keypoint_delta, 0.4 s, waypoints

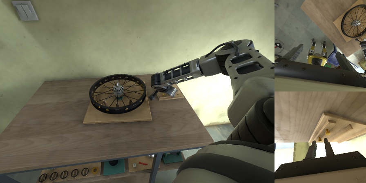R 205 465 562, 53 71 47, -66 0 75, 26. L -266 -7 163, 0 100 0, 77 0 64, 110. Base. Head -39 39. Camera 502, 0 63 78, 100 0 0

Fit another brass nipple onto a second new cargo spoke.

R500501500483500519518499480 L500500499 B500500500 E501500
